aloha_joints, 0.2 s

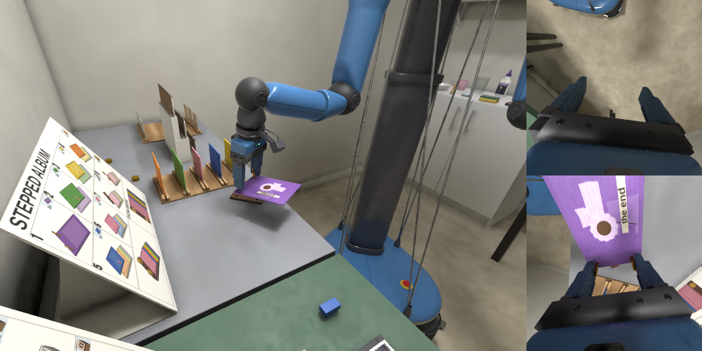R joints 44 1 104 -6 -105 65, 323 -482 99, -7 -7 -99, 93 -36 -4, 69. L joints 12 3 112 0 -115 -12, 431 291 151, 0 0 -100, 0 100 0, 94. Torso joints 732. Base. Camera 917 -334 458, -85 -15 -50, -18 98 2
[0.215, 0.050, 1.949, 0.001, -1.999, -0.213, 1.00, 0.765, 0.015, 1.820, -0.108, -1.835, 1.139, 0.73, 0.732, 0.000, 0.000, 0.000]

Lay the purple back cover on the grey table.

[0.214, 0.050, 1.950, 0.001, -1.999, -0.213, 1.00, 0.645, -0.014, 1.774, -0.148, -1.788, 1.513, 0.60, 0.732, 0.000, 0.000, 0.000]
